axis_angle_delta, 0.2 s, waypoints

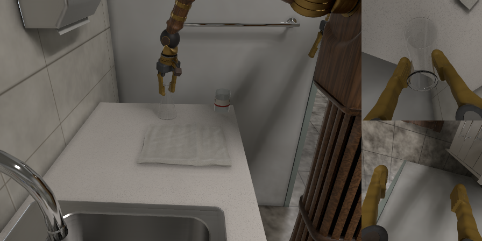R 363 31 259, -1 0 -100, 0 100 0, 100. L 328 642 118, 9 9 -99, -70 71 0, 33. Camera -712 521 538, 88 6 -47, 6 -100 -1

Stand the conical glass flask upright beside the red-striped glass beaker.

right position: 0.0 0.0 0.0
left position: 0.0 0.0 0.1; rotation: 0.99 0.12 -0.06 0.4; gripper: 2.0
